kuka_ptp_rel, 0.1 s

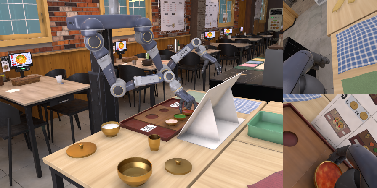R joints -55 27 14 70 -24 -64 29, 474 132 27, 0 0 -100, 96 26 0, 60, tips 15 8 124, 24 83 125, 6 84 125, -10 43 56, -22 41 51. L joints 67 35 -15 93 27 -92 -22, 408 551 183, 0 0 -100, -94 -35 0, 96, tips 15 12 123, 21 -106 124, 4 -106 125, -13 -107 122, -28 -104 102. Torso joints 635. Base. Camera 1167 -1057 547, -64 72 -28, 75 66 -4

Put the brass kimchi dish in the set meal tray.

R: PTP_REL {A1 0.09, A2 0.01, A3 0.03, A4 0.02, A5 0.06, A6 0.01, A7 -0.14}
R: GRIP(45.7)
R: SET_thumb({thumb_x -1.2, thumb_y -0.1, thumb_z 0.0})
